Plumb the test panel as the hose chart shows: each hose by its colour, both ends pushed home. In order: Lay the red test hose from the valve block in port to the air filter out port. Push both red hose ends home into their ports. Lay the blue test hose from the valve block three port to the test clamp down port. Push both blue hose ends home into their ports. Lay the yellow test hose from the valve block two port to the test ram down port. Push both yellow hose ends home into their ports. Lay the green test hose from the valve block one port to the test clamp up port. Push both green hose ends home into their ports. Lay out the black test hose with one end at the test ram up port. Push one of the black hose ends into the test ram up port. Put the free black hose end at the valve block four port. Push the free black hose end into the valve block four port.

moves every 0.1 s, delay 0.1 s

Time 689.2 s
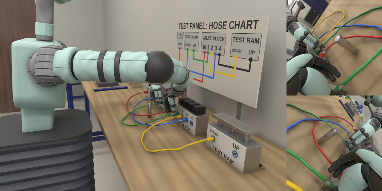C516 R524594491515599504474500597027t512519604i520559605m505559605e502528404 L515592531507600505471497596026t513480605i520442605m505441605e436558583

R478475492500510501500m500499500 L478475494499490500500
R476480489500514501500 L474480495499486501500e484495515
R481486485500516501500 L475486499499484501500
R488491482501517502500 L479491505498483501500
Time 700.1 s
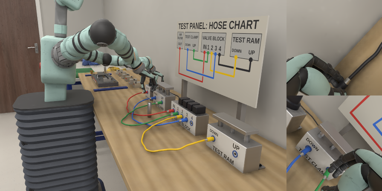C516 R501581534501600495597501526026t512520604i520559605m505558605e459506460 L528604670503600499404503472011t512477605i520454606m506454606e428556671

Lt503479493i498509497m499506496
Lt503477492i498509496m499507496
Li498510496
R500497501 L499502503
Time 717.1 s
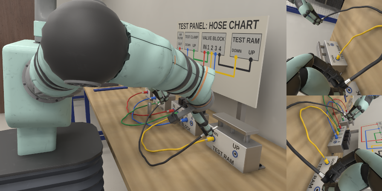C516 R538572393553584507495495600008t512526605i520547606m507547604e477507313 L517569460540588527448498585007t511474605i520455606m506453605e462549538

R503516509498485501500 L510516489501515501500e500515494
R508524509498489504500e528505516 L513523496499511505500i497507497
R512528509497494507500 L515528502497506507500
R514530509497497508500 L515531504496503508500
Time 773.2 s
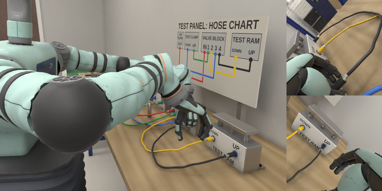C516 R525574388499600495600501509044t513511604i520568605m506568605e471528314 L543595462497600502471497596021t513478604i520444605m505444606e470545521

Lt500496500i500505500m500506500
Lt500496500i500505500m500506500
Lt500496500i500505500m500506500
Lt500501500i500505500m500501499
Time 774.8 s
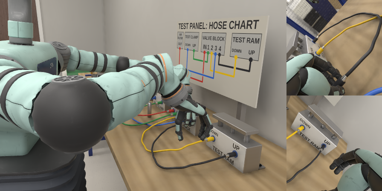C516 R525574388499600495600501509044t513511604i520568605m506568605e471528314 L541595462497600502471497596007t512471604i521452605m503452605e469545522

L496498499
L495498498
L494498498
L495498499i496515493m501515492
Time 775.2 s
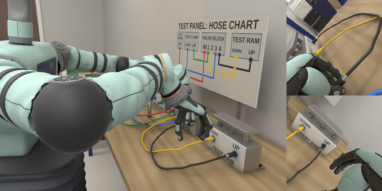C516 R525574388499600495600501509044t513511604i520568605m506568605e471528314 L540595461497600502471497596007t513471604i521452605m503452605e469545522

L497499500
L498499500
hold
hold
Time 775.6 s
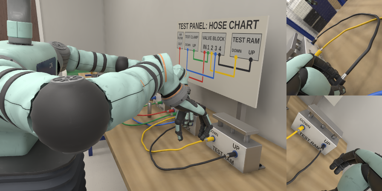C516 R525574388499600495600501509044t513511604i520568605m506568605e471528314 L539595461497600502471497596007t513471604i518451605m504453605e468545523

hold
Lt502471486
hold
hold
L500499500
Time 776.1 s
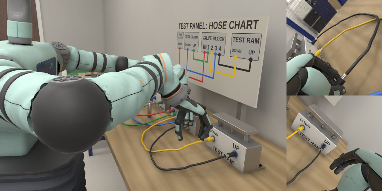C516 R525574388499600495600501509044t513511604i520568605m506568605e471528314 L539595461497600502471497596007t513471604i518451605m504453605e468545523

L501499500
L501499500
L501498500
L501496501
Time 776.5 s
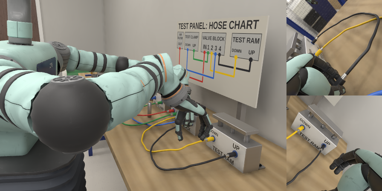C516 R525574388499600495600501509044t513511604i520568605m506568605e471528314 L540596461497600502471497596007t513471604i518451605m504453605e469545522

L500496502
L500498503
L501499503t501472486
L502500502
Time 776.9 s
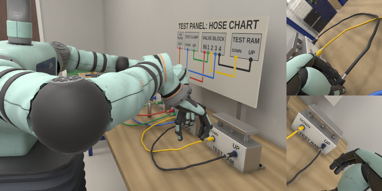C516 R525574387499600495600501509044t513511604i520568605m506568605e471528314 L540595461497600502471497596007t513471604i518451605m504452605e469545522

L503499502
L502498502
L502497502
L502497503
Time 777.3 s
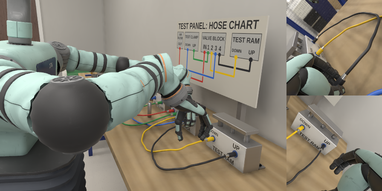C516 R525574387499600495600501509044t513511604i520568605m506568605e471528314 L541596461497600502471497596007t512471604i518451605m504452605e469545521

hold
L499499500
hold
hold
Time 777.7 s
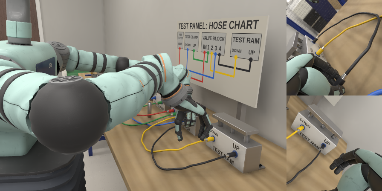C516 R525574387499600495600501509044t513511604i520568605m506568605e471528314 L541596461497600502471497596007t513471604i518451605m504452605e469545521

hold
hold
hold
L499498501500500499500t500484494i500509496m500508496
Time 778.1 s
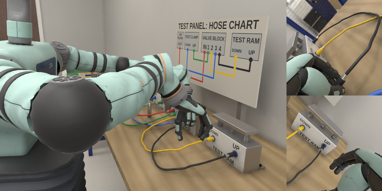C516 R525574387499600495600501509044t513511604i520568605m506568605e471528314 L541596461497600502471497596007t513471604i518451605m504452605e469545521

L497498500500500498500t500498500i500501500m500501500
L493498499501500497500t500501500i500499500m500499500
L489499498502500495500t500501500i499498500m500499500
L488498498502500494500t500501499i499498499m500498499
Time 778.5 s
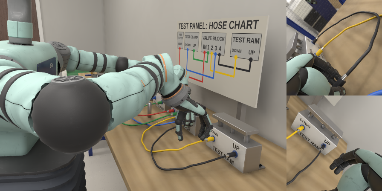C516 R525574388499600495600501509044t513511604i520568605m506568605e471528314 L540596461501600503471497596011t512473604i519449606m504451606e468545523

L489497498502500495500t500502500i499498500m500498500
L492498499501500497500t500505500i500495500m500494500
Lt500504500i501496500m501494500
Lt500502500i502497500
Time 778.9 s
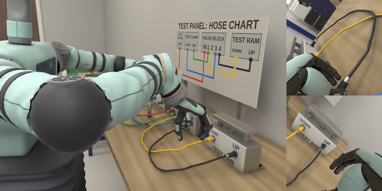C516 R525574388499600495600501509044t513511604i520568605m506568605e471528314 L537595460508600505470497595018t512476604i518446605m504447606e465545527

Lm501498500
Lt500499500m501501500
Lt500495500i501504500m501505500
L499499500
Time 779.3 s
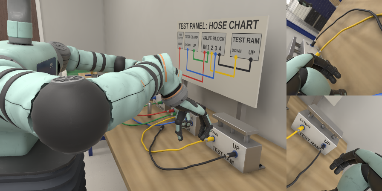C516 R525574388499600495600501509044t513511604i520568605m506568605e471528314 L537595460507600505470497595020t512477604i520444605m505444605e465545527

Li500505500m500505500
Lt500497501i500505500m500505500
Lt500497501i500505500m500505500
Lt500496500i500505500m500506500
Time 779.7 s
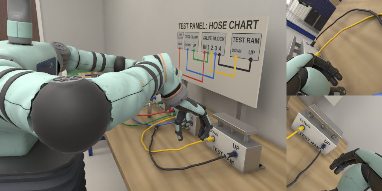C516 R525574388499600495600501509044t513511604i520568605m506568605e471528314 L537595460507600505470497595009t512472605i520450605m506451606e465545527

Lt500494500i500505500m500506500
Lt500494500i500505500m500505500
Lt500495500i500505500
Lt500497499i499502499m500502499
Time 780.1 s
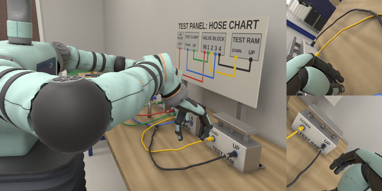C516 R525574388499600495600501509044t513511604i520568605m506568605e471528314 L537595460507600505470497595000t512467605i521456606m506457606e465545527

Lt501489496i498506498m499505497
Lt501486494i498508497m499507496
Lt503475488i497511495m498512493
Lt504475487i497510495
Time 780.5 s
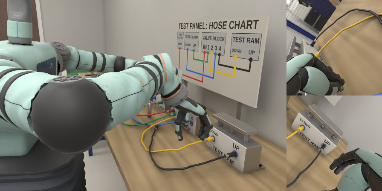C516 R525574388499600495600501509044t513511604i520568605m506568605e471528314 L537595460507600505470497595000t512464604i520461605m505459605e465545527

L500498500t503481491i497507497m499509495
L502498501t502485494i498504498m499506497
L504499502t504478489i498509496m499510494
L507499503t505477488i497509495m501510493
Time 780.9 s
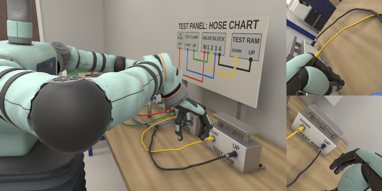C516 R525574388499600495600501509044t513511604i520568605m506568605e471528314 L538595460507600505470497595000t511461603i519462604m504460605e466545527

L508498503t503484493i499506497m499507496
L509498503t503484492i499507496m499508495
L508498503t504479489i497509496m500510494
L507497503i496510495
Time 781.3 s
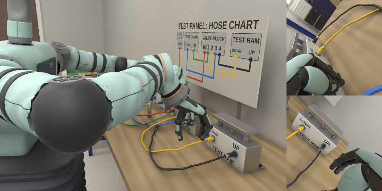C516 R525574388499600495600501509044t513511604i520568605m506568605e471528314 L542595462507600505470497595000t512458602i519461604m504461604e467546524

L506497504t503482490
L504498503t503487493i499508496m499507496
L503498502t501490495i498505498m499506497
Lt501489495
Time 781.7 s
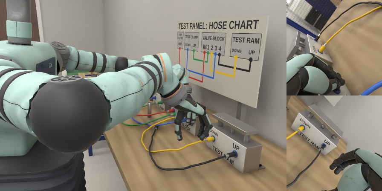C516 R524573387500600495600501509044t513511604i520568605m506568605e471528314 L544595463507600505470497595000t514458602i520461605m506460604e468546523

L499500499t501487493i497508496m499507495
L494500498t501493497i498505498m499504498
L489499497t501491496i498505498m499505497
L488498497t501488494i497508497m499507496
